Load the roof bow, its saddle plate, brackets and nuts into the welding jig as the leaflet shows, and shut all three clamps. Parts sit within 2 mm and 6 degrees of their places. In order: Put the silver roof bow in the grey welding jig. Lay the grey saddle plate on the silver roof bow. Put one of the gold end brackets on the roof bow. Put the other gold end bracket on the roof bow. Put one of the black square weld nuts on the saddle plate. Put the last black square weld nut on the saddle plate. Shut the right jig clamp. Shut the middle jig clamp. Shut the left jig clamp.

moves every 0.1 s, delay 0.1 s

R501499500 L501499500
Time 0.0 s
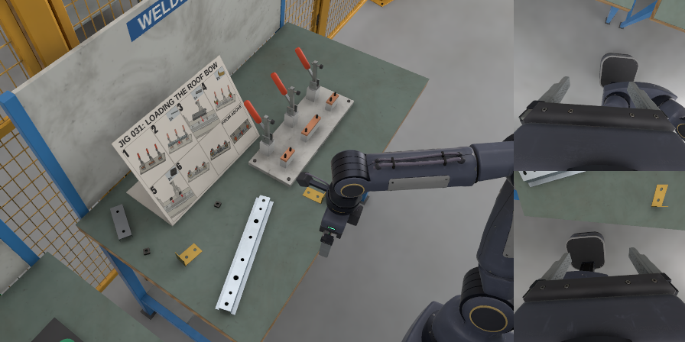C554 R544722364500600500540500591110e622651362 L515700245500600499540500591110e582650205

B502498498
B507492493
B513483487
R501501502 L501500502 B520474480
B527466474
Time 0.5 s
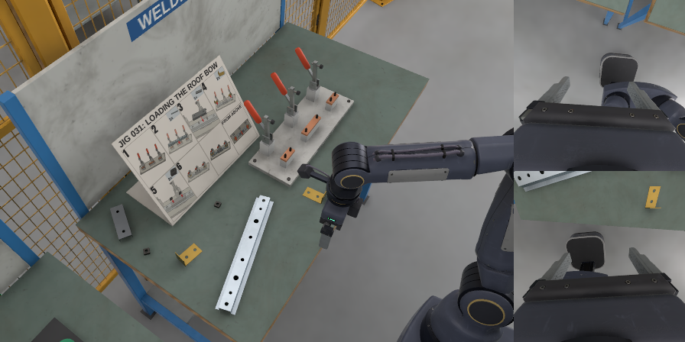C554 R545722371500600500543500590110e622651367 L513700253500600500543500590110e580650210

B532460468
B535455465
B539450461
B541446459
B541446458
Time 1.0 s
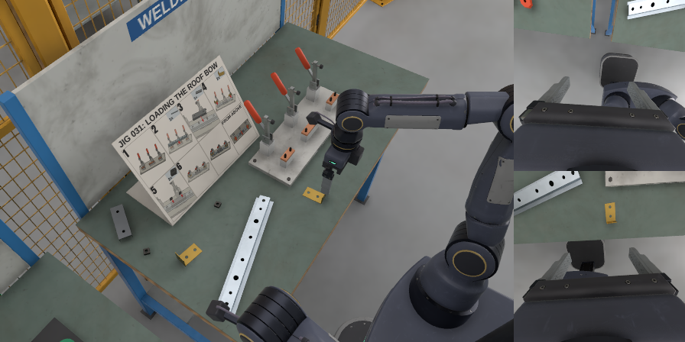C554 R552722409500600500554500584110e627651393 L505700296500600500554500584110e566650242

B542445458
B541447459
B539449460
B535454464
B531461469
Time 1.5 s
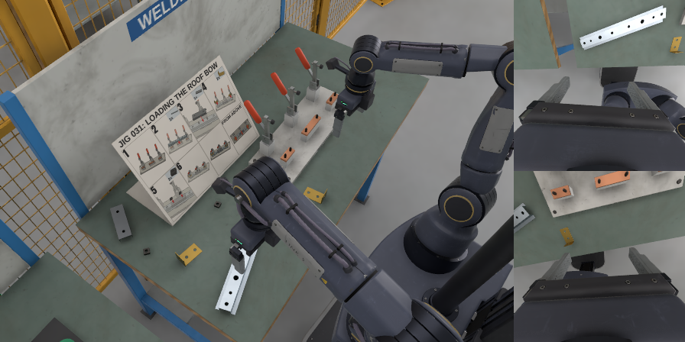C554 R566723453500600500566500575110e638651425 L503700348500600499566500575110e555650285

B527467474
B520475480
B513483487
B507491493
hold
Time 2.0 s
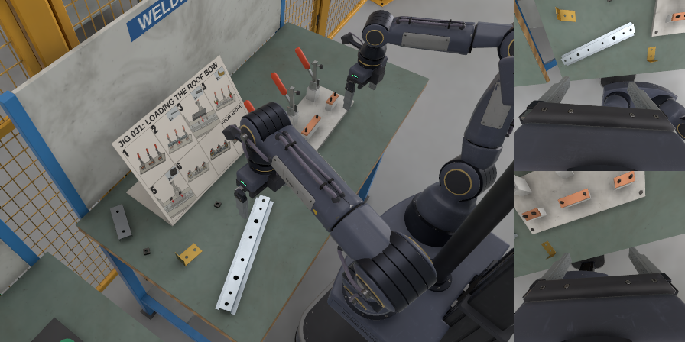C554 R575722473500600500571500570110e646651442 L505700374500600499571501570110e551650310

hold
hold
hold
hold
hold
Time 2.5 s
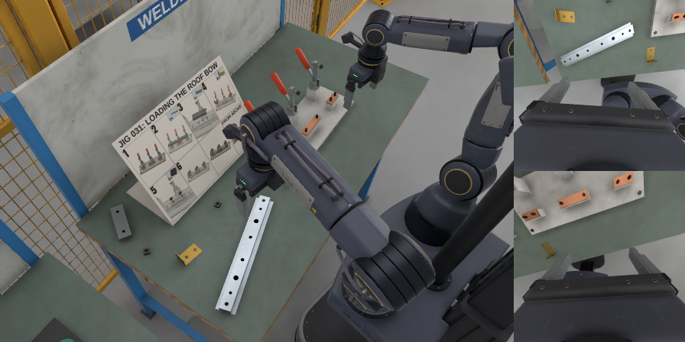C554 R575722473500600500571500570110e646651443 L504700374500600499571500570110e551650312

R506501502 L500506499500499500460
R513503506500501500500 L499513499499496499460
R525506512500503500500 L497522498498487498460
R534508517500505500500 L497527498497478496500
R542510521500507500500 L497528498497473494460
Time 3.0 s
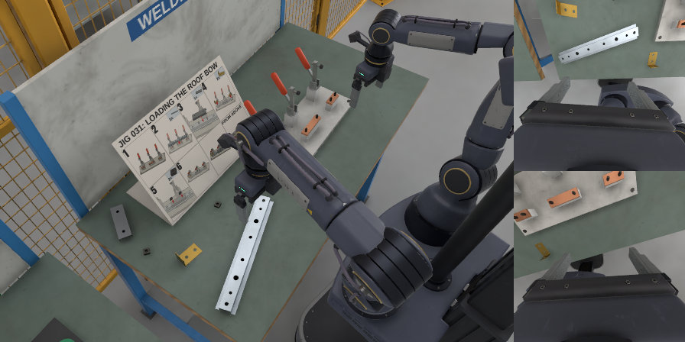C554 R582724477500600500573500568110e649651442 L503707374503600497562500579102e550649313

R546512523500509500500 L497527498496470493460
R547513524500510500500 L498526498497469493471
R548513524500510500500 L498526499498468493500
R547512524501510500500 L498526500499468493500
R547512525501510500500 L498527500500468492500
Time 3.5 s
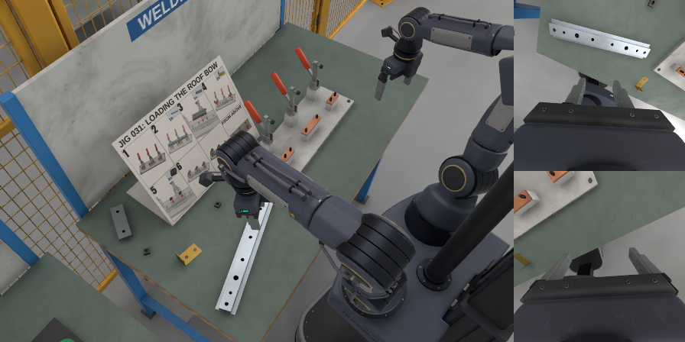C554 R606731490500600500584501555110e656650435 L501721373518598498510500599051e545649318

R544510523500508500500 L498526500501468492500
R539509520500506500500 L497526501502469492500
R529506514501504499500 L497526501503469493500
R519504508 L496526502504468493500
R509501503 L496525502505468494500
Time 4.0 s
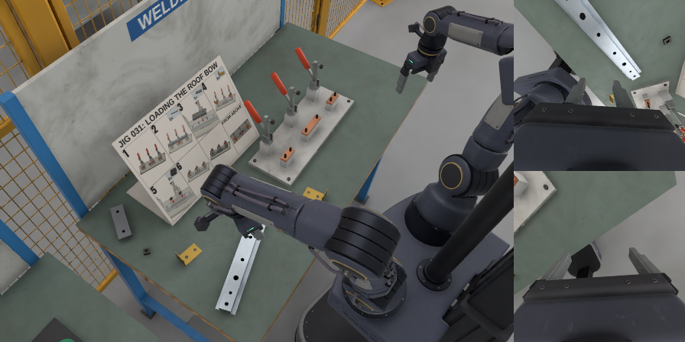C554 R625736501500600500589500545110e657650434 L500736374529595514454500589051e541649322

R503500500500500500500 L495525502505469494500
L495525502506469495500
L494527502506468495500
L493527502506471496500
L493527502506475498500
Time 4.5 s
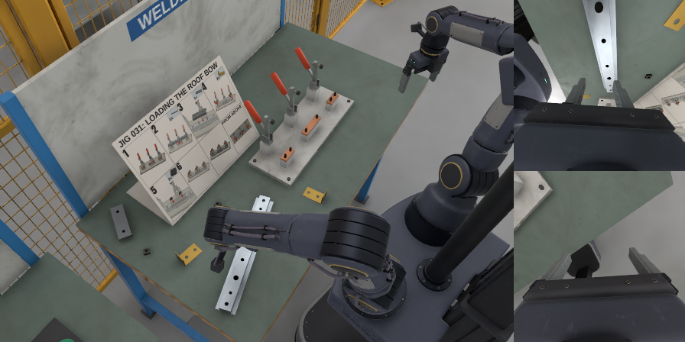C554 R626736501500600500590500545110e657650435 L497750376523589539413501549051e539650323

L494523500504483499500
L497516499502492500500
L498508499501497500500
L500503499
hold
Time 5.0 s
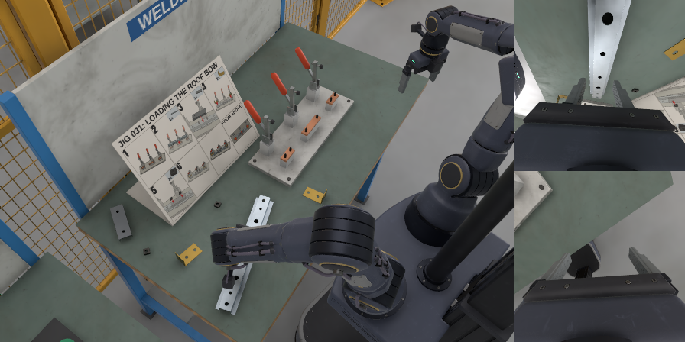C554 R626736501500600500590500545110e657650435 L494759376515586548404501529051e534651325

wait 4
R501499499 L501499499
hold
hold
R501499499
hold
hold
L500505499
L500512499
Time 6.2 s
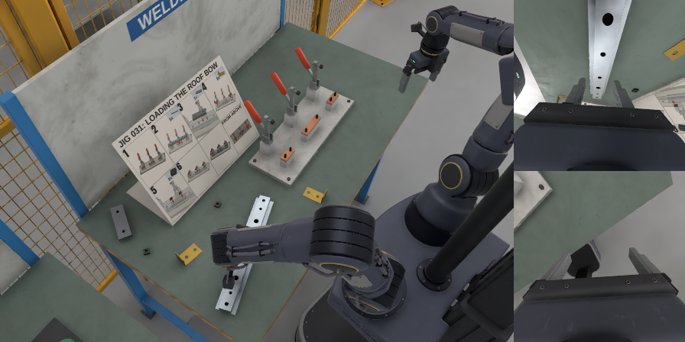C554 R627736501500600500590500545110e657650434 L494759376515586548404500530051e534651325

L500521499
L500525499
L500523499
L501516499
L501509499
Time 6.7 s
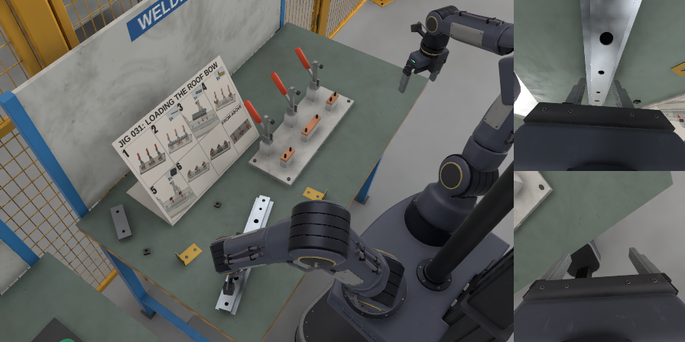C554 R626736501500600500590500545110e657650434 L494770376515586548404501530051e526654329

hold
hold
L500499499500500501460
L500499499500500500460
L501499500500500500460
L501499500500500500460
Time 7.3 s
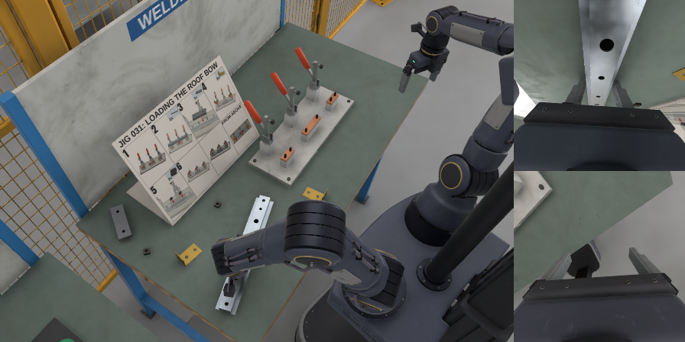C554 R627736501500600500590500545110e657650434 L494771376515586548404500530047e524655329

L501499499500500500467
hold
hold
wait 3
L500495500
L500491500
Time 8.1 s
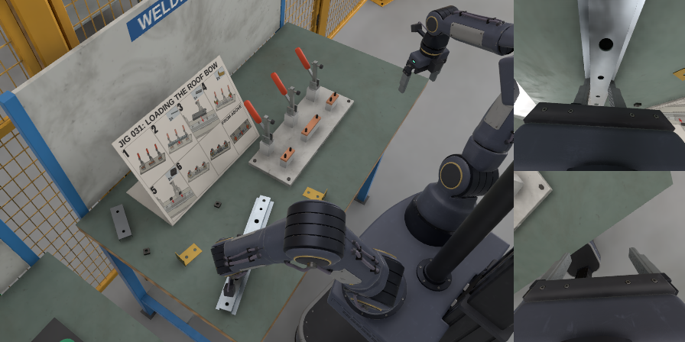C554 R627736501500600500590500545110e657650434 L494771376515587548404500530032e525655329

L500485499
L501480500
L504476504
L508477510
L514477520501501500500
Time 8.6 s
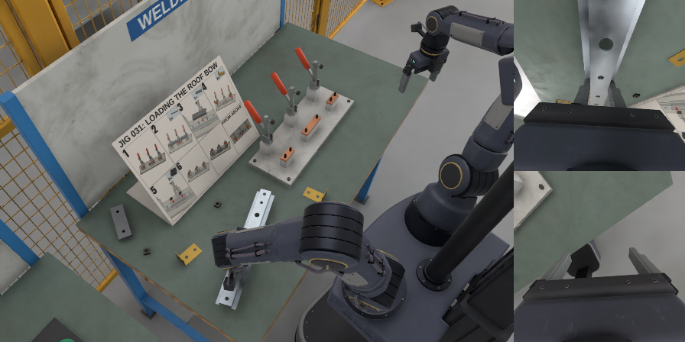C554 R626736501500600500590500545110e657650434 L495763377515587547404500529032e531652327

L519475529501502500500
L524475537500503500500
L527475542500504500500
L529480544501505500500
L530484546501505500500
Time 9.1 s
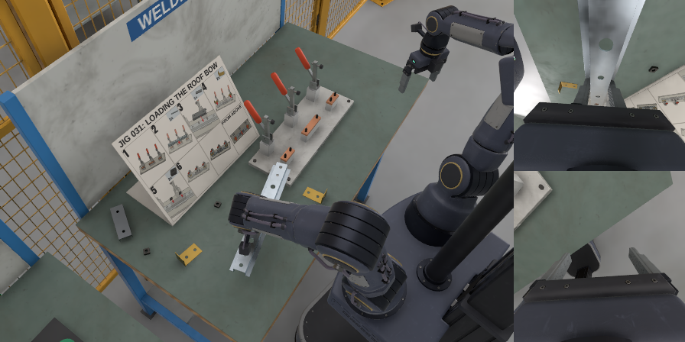C554 R627736501500600500590500545110e657650434 L506751395517587546406500534032e538650325

L531490546501505500500
L530494547501505500500
L530497547501505499500
L531498548501505499500
L531498548501505500500
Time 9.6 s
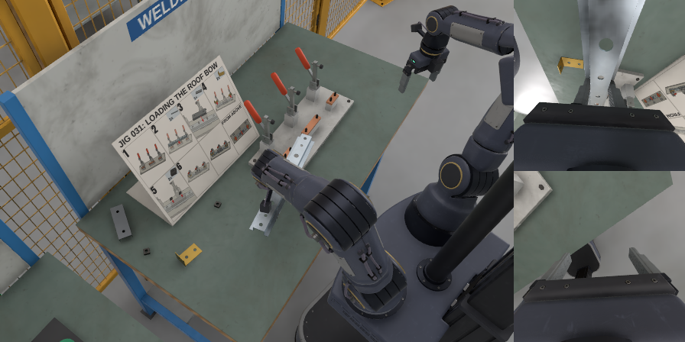C554 R627736501500600500590500545110e657650434 L522748421521587545409501542032e534650335

L530498547501505500500
L529497547501505500500
L529498547501505500500
L530499547501505500500
L530499547501505500500
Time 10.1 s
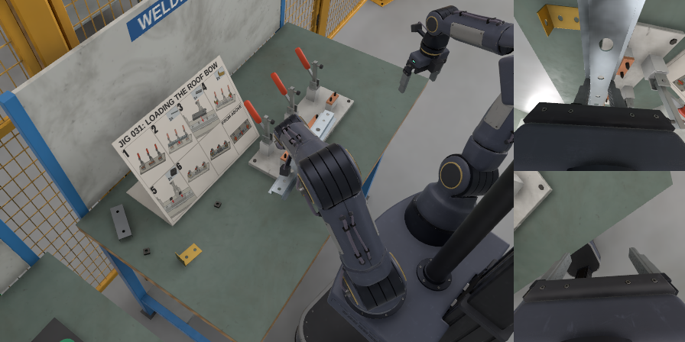C554 R627736501500600500590500545110e657650434 L537748446525587543413500550032e532652355

L529499547501504500500
L527499545501503500500
L523499538501502500500
L518499529501502500500
L512499518
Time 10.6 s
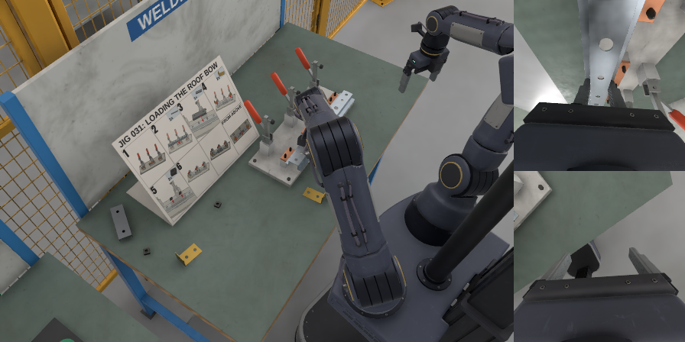C554 R627736501500600500590500545110e657650434 L552749469527587541417500555032e537658376

L507498510
L503498504
L500498502
L499498500
hold
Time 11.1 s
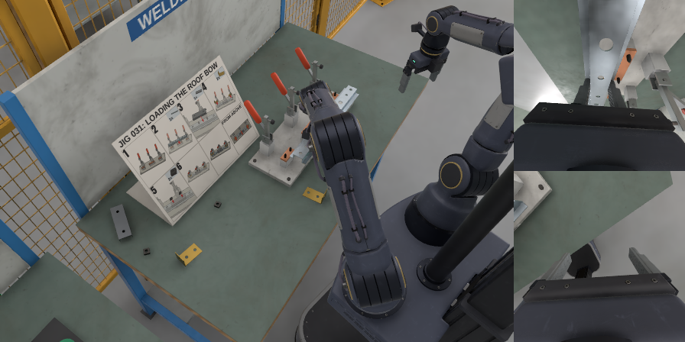C554 R627736501500600500590500545110e657650434 L555749474528587541417500556032e540660381

hold
hold
hold
L499498497
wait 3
L495498502
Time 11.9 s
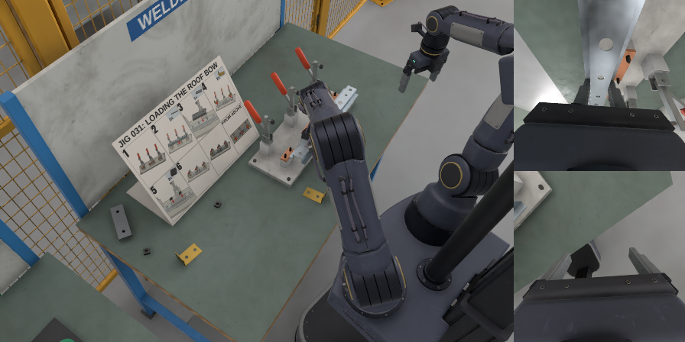C554 R627736501500600500590500545110e657650434 L554749474528587541417500556032e539660381

L489498505
L482499510500500499500
L477500513
L480506512
L487511508e490512510
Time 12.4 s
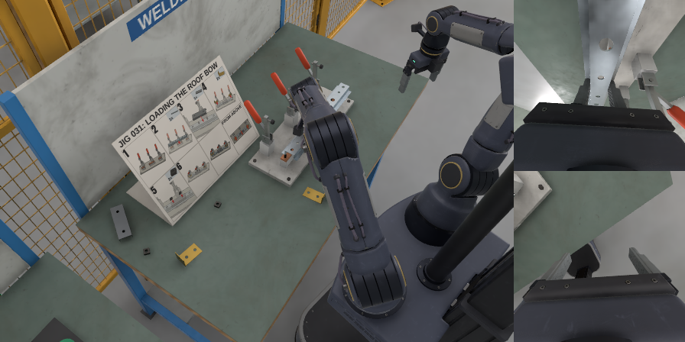C554 R627736501500600500590500545110e657650434 L547750478529587541417501556032e536663384

L495512502e492509507
L498508499
L500505498
L500501498
L500499498
